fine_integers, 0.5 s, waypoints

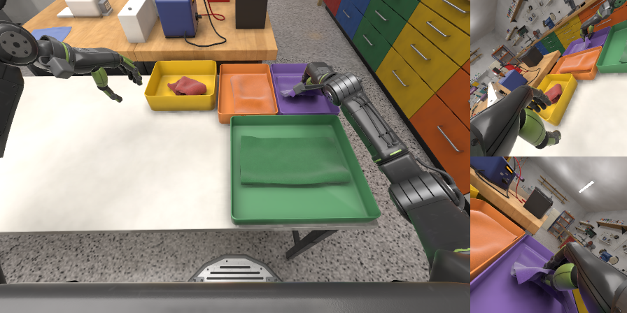R 705 -247 69, 48 2 -88, 87 4 48, 0, tips 15 37 126, 23 51 126, 4 51 126, -12 47 122, -28 49 109. L 552 290 167, 17 -12 -98, -79 58 -21, 54, tips 15 -12 124, 21 -81 125, 4 -81 125, -13 -81 122, -27 -84 109. Base. Head 0 55. Camera 95 0 504, 57 0 -82, 0 -100 0
70477,-24718,6876,18940,19898,5103,0,1491,3661,12598,2274,5065,12580,382,5073,12631,-1232,4700,12173,-2795,4931,10949,55217,29025,16744,-13749,27075,-2843,5387,1474,-1240,12426,2103,-8135,12534,416,-8118,12523,-1259,-8147,12195,-2726,-8392,10916,0,0,0,-12,9614

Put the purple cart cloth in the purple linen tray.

69245,-24652,5420,19294,20031,4708,0,1695,5732,11814,2040,3976,12172,402,4509,12369,-1232,4694,12174,-2787,4928,10949,55223,29039,16734,-13750,27076,-2852,5354,1474,-1275,12425,2099,-8125,12535,417,-8131,12524,-1256,-8125,12198,-2730,-8328,10916,10,-17,-1,-16,9613
